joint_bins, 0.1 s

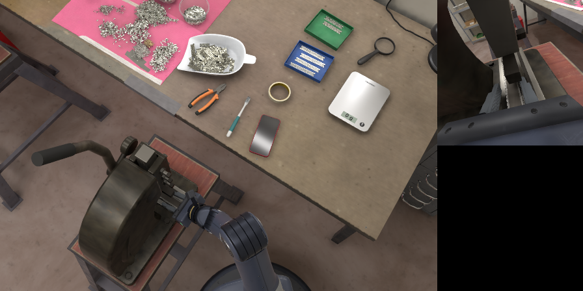R joints -21 34 120 142 37 -161, 473 250 798, 59 63 -50, 73 -69 -1, 40. Torso joints 351. Camera 39 167 2306, 37 -7 -93, -19 -98 0

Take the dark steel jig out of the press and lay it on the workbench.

127 133 126 132 133 125 92 128
